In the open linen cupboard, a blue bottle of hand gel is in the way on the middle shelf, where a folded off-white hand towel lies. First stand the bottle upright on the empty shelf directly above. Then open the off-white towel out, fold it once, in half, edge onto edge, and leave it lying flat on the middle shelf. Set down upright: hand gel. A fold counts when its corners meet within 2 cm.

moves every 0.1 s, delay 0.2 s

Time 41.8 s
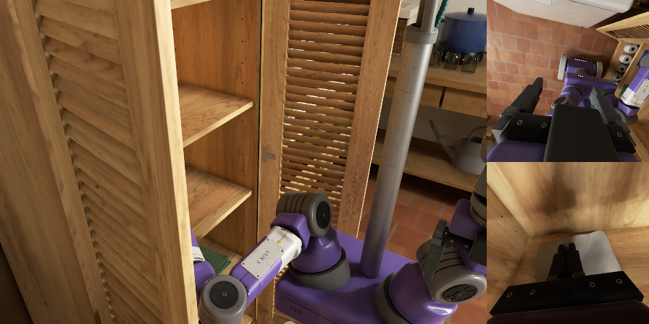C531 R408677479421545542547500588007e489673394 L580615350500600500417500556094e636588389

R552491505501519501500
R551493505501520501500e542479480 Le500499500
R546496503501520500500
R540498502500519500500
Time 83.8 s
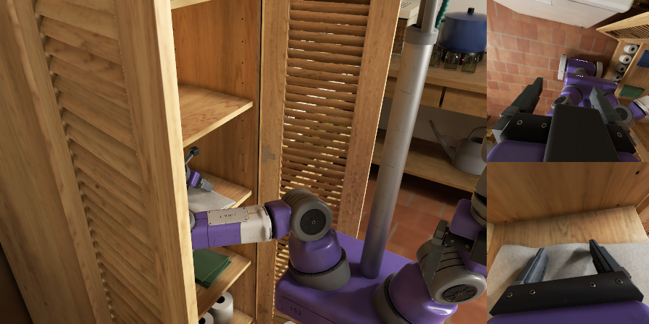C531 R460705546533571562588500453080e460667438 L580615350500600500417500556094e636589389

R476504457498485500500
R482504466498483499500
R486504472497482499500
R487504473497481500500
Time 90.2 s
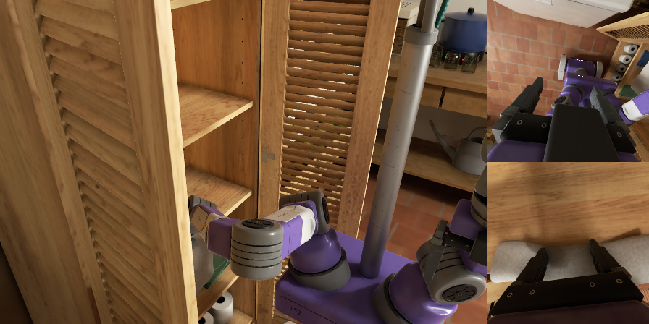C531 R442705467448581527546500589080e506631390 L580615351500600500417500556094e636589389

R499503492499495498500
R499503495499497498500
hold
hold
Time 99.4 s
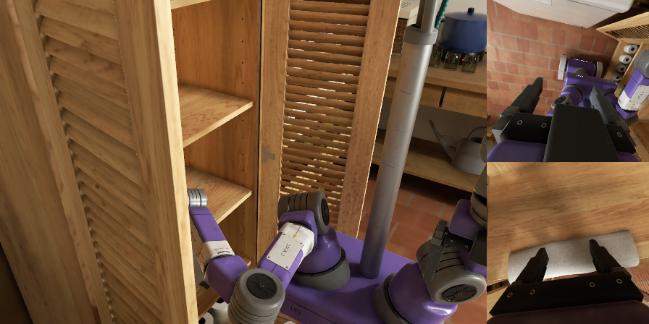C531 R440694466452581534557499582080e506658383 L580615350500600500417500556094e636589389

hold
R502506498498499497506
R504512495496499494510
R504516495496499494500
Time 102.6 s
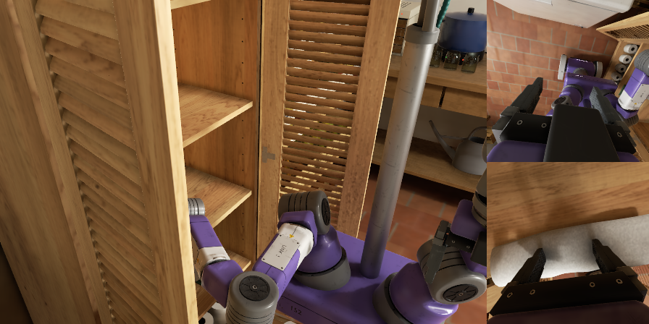C531 R441705464458587528556500583090e503660384 L580615350500600500417500556094e636588389

R489506507
R489507507501502500500
R490507508501503500500
R491506507501503500500
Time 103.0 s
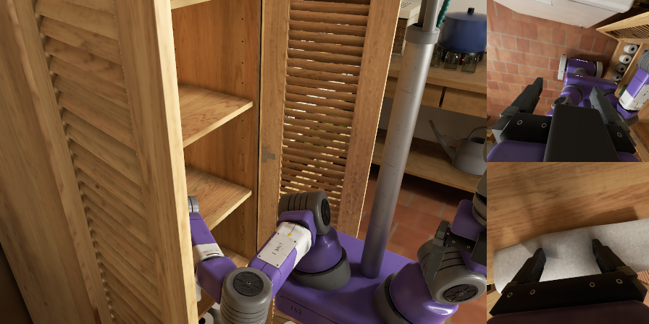C531 R438705466460587529558500581090e500660386 L580615350500600500417500556094e636588389

R491507507501503500500
R491506506500503500500
R492506506500503499500
R493507506
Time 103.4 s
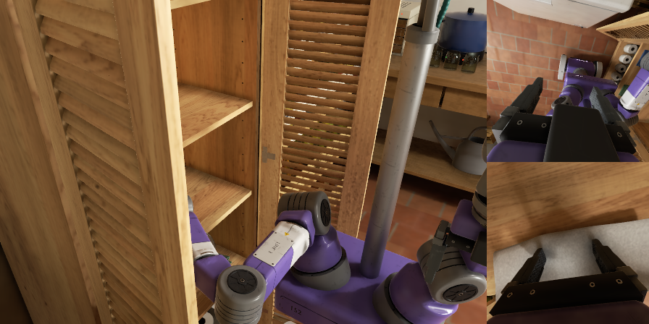C531 R436705468461587530561500579090e498660387 L580615350500600500417500556094e636588389

R495506504
hold
hold
hold
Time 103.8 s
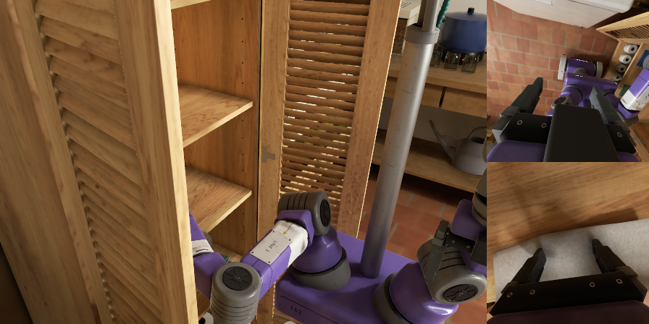C531 R434705469462587531563500578090e496659388 L580615350500600500417500556094e636588389

hold
hold
hold
hold
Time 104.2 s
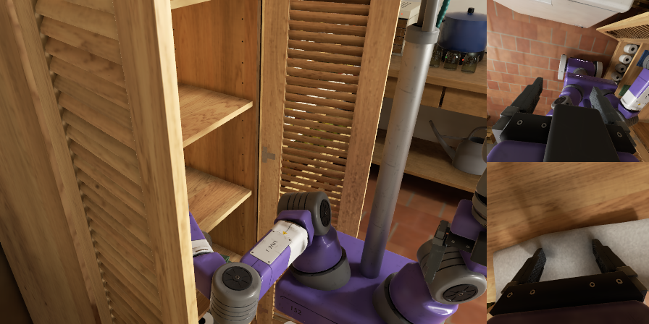C531 R434705469462587531563500578090e496659388 L580615350500600500417500556094e636588389

hold
hold
hold
hold
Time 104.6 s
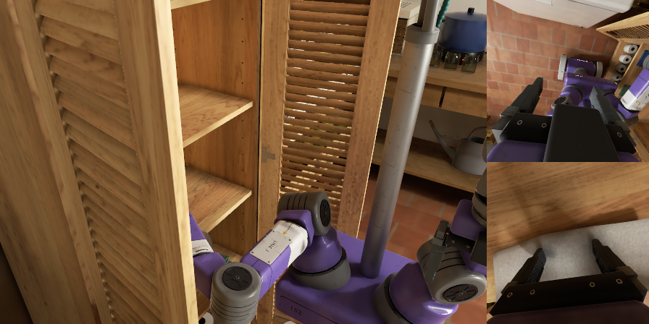C531 R434705469462587531563500578090e496659388 L580615350500600500417500556094e636588389

hold
hold
hold
hold
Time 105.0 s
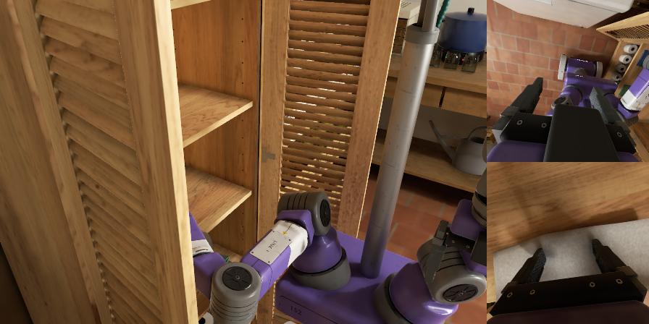C531 R434705469462587531563500578090e496659388 L580615350500600500417500556094e636588389

hold
hold
hold
hold
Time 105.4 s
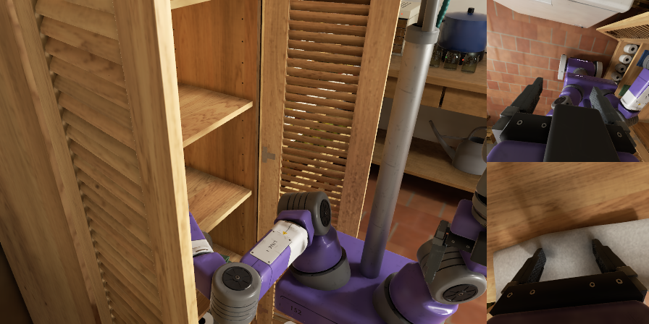C531 R434705469462587531563500578090e496659388 L580615350500600500417500556094e636588389

hold
hold
hold
hold
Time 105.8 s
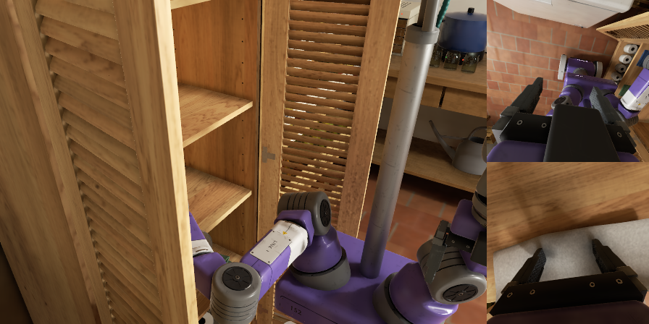C531 R434705469462587531563500578090e496659388 L580615350500600500417500556094e636588389

hold
hold
hold
hold
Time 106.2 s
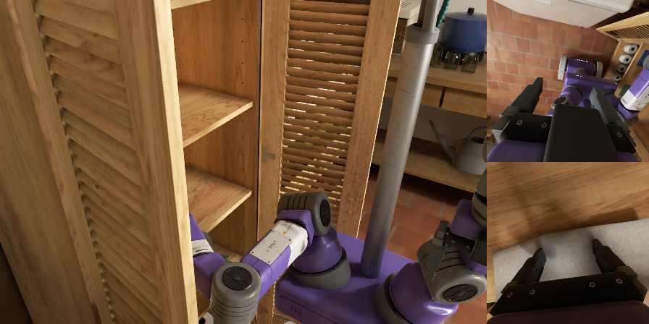C531 R434705469462587531563500578090e496659388 L580615350500600500417500556094e636588389

hold
hold
hold
hold
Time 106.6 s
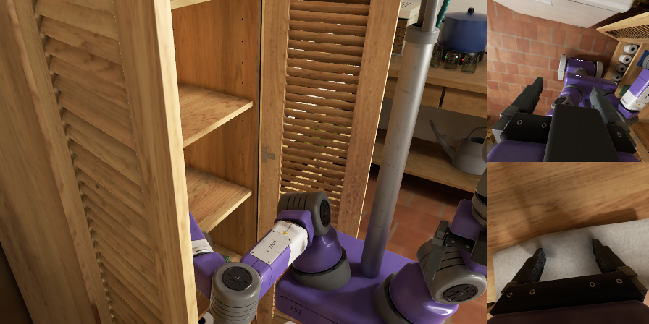C531 R434705469462587531563500578090e496659388 L580615350500600500417500556094e636588389

hold
hold
hold
hold
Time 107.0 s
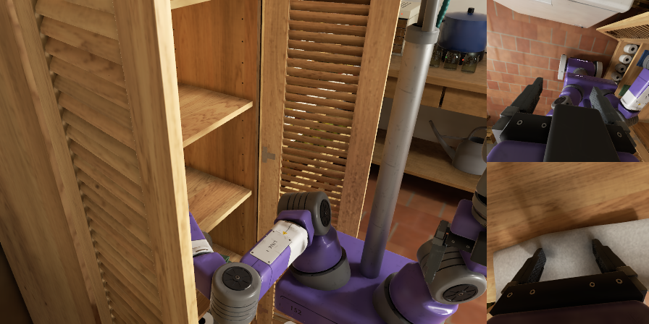C531 R434705469462587531563500578090e496659388 L580615350500600500417500556094e636588389

hold
hold
R496506503501500500500
R492506506501499500500
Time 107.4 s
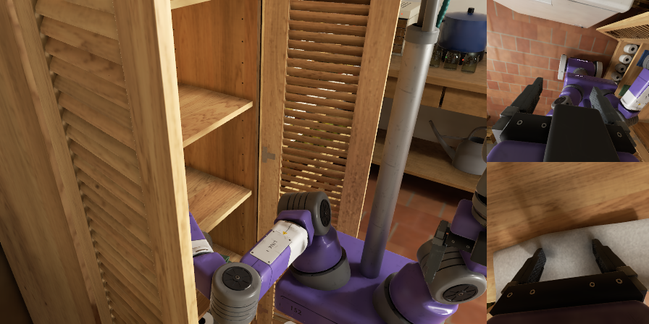C531 R434705469462587531563500578090e496659388 L580615350500600500417500556094e636588389

R489506508501498500500
R488506509501497500500
R487505509501497501500
R487505509501498501500
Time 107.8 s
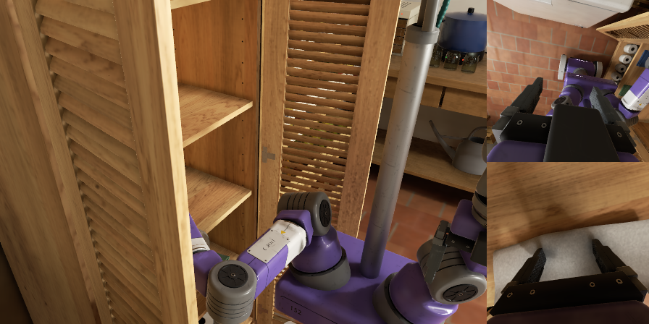C531 R431705471460587530560500580090e493659390 L580615350500600500417500556094e636588389

R487505509501498500500
R488505508501497500500
R488506508501497501500
R488505509501498501500
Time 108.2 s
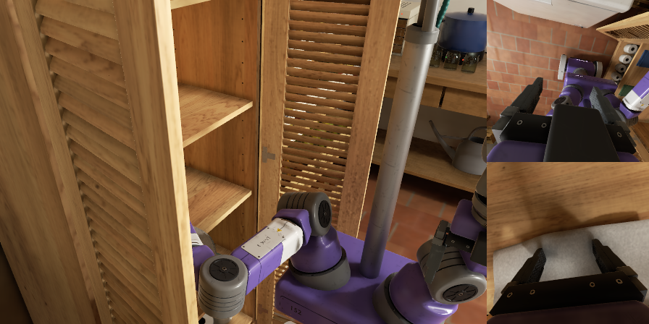C531 R426705474459586529558500582090e490658393 L580615350500600500417500556094e636588389

R487505510501499500500
R486506510501499500500
R485505511501499501500
R485505511501500501500
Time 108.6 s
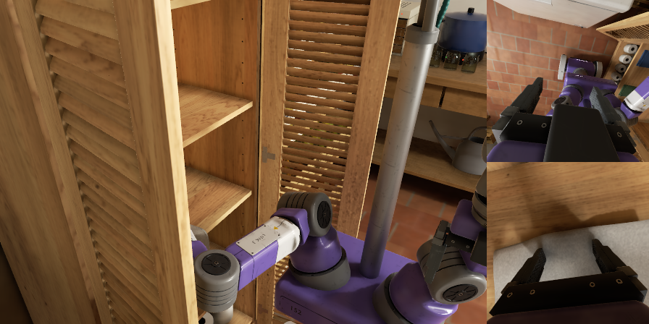C531 R421705478457585529555500584090e485658397 L580615350500600500417500556094e636588389

R485505511502501501500
R486505511502500501500
R486505511501500501500
R486505511501500501500
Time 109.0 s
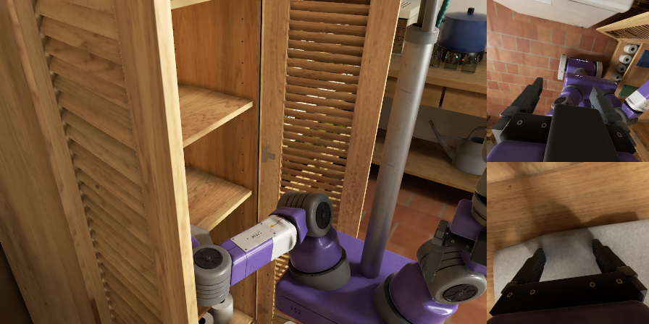C531 R416705481455584530555500583090e482658400 L580615350500600500417500556094e636588389

R485505511501500501500
R485505511501500501500
R485505511501501501500
R484504511502501501500
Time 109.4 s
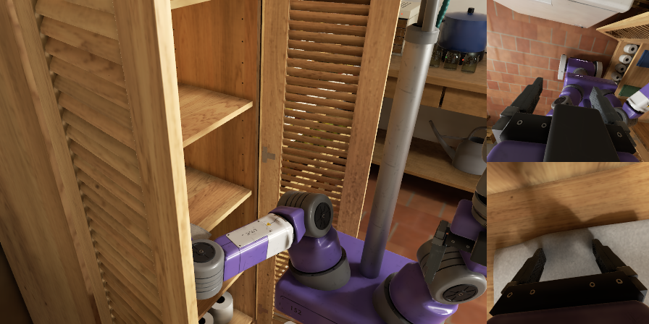C531 R410705486453583530555500584090e477658405 L580615350500600500417500556094e636588389

R484504512502500501500
R484505512501500502500
R484505512501501502500
R484504512
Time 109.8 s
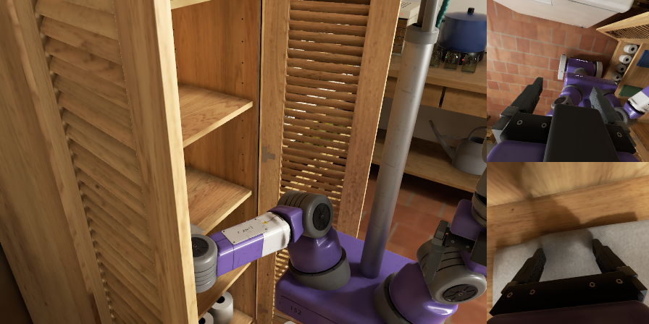C531 R404705491452581532555500583090e473658410 L580615350500600500417500556094e636588389

R484504512502500501500
R484505512502500501500
R484504511501501501500
R484504512501501501500
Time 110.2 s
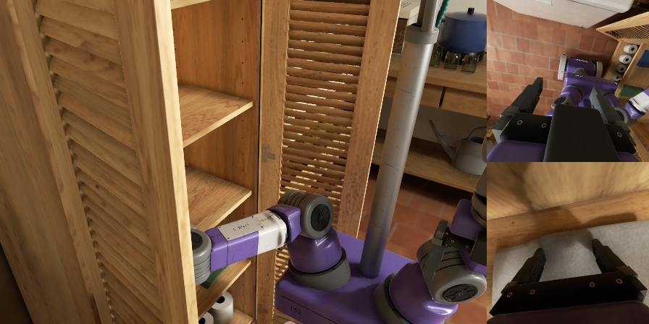C531 R397704495450580534556500583090e470659415 L580615350500600500417500556094e636588389

R488504509501500501500
R494504505
hold
hold
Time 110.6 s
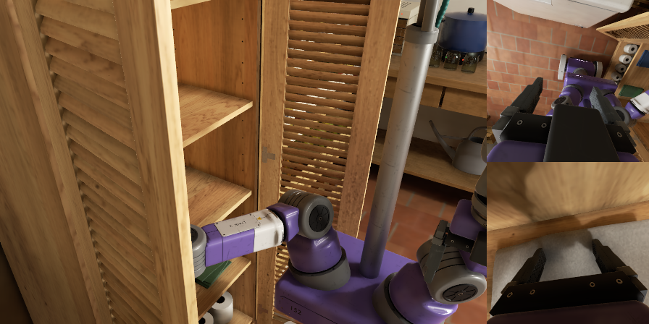C531 R393704498449579534556500583090e468659418 L580615350500600500417500556094e636588389

hold
hold
hold
R501490500502501502500
